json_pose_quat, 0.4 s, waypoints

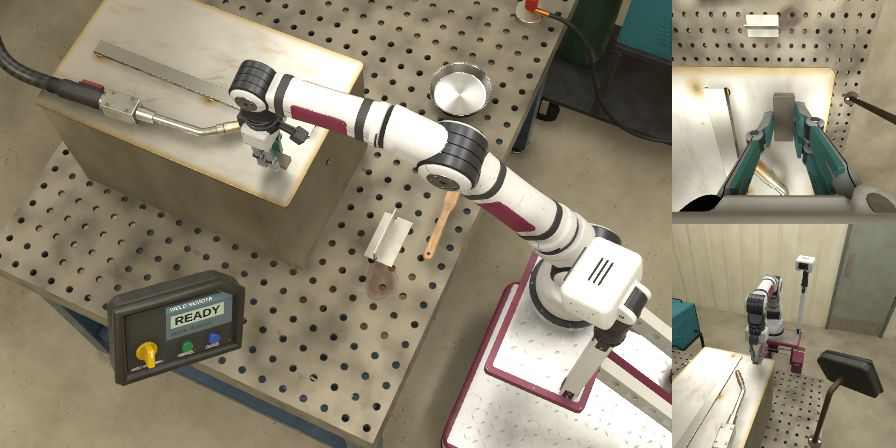R 862 78 406, 0 0 -100, 0 100 0, 23. Camera 304 742 1976, 22 -34 -91, -90 -43 -6
{"arm": {"position": [0.862, 0.078, 0.406], "rotation": [0.000, 0.001, -1.000, 0.002], "gripper": 0.023}}

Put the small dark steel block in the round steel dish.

{"arm": {"position": [0.853, 0.061, 0.437], "gripper": 0.000}}
